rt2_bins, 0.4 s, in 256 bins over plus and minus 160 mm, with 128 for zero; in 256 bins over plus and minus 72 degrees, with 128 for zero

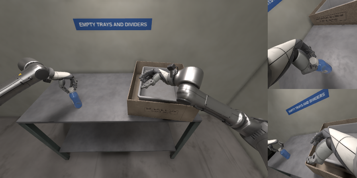R 587 -51 262, 2 83 -56, 100 -3 0, 54, tips 13 16 134, 25 86 135, 6 85 135, -11 86 131. L 661 396 153, 0 1 -100, -84 55 1, 26, tips 14 -25 134, 26 -65 135, 7 -70 135, -11 -63 131. Camera 136 -1 605, 76 -1 -65, -1 -100 0

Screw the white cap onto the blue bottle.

0 128 128 128 128 128 128 122 128 128 128 128 128 128 128 128 128 128 128 128 128 128 128 127 128 48 227 130 127 129 128 127 128 128 127 129 128 128 128
